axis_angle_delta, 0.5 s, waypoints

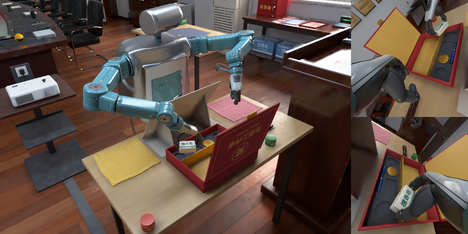R 504 -163 118, -13 0 -99, 50 86 -7, 70, tips 15 2 125, 21 87 125, 4 87 125. L 480 160 201, 0 1 -100, -82 57 0, 19, tips 17 -23 106, 17 -70 108, 6 -44 74. Base. Camera 1229 -755 854, -68 50 -53, 61 79 -5

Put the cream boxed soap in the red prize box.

right position: -2.9 6.3 -2.9; rotation: -0.01 0.10 0.99 27.2; gripper: 5.5; thumb: 0.1 1.0 0.1; index: -0.1 -0.6 0.0; middle: 0.0 -0.4 -0.1
left position: 0.0 0.0 0.0; thumb: 0.0 0.0 0.1; index: 0.1 0.0 0.0; middle: 0.0 0.0 0.0
base: 0.0 0.0 0.0
